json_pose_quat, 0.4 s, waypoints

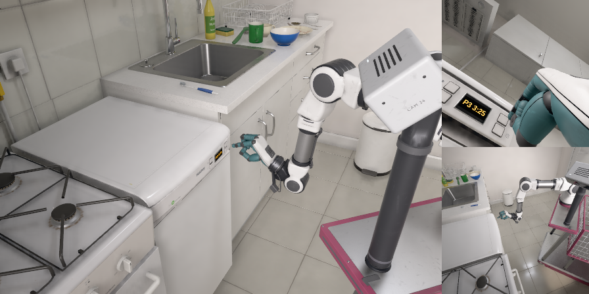R 849 310 795, 67 73 -12, 8 9 99, 0, tips 22 44 81, 17 48 125, 6 44 75, -10 40 66. Camera -132 607 1436, 82 -21 -53, -26 -96 -3
{"arm": {"position": [0.849, 0.310, 0.795], "rotation": [0.241, 0.269, 0.698, 0.618], "gripper": 0.000, "thumb": [0.022, 0.044, 0.081], "index": [0.017, 0.048, 0.125], "middle": [0.006, 0.044, 0.075], "ring": [-0.010, 0.040, 0.066]}}

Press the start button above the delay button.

{"arm": {"position": [0.857, 0.323, 0.794], "thumb": [0.022, 0.045, 0.081], "index": [0.018, 0.048, 0.124], "ring": [-0.010, 0.040, 0.067]}}
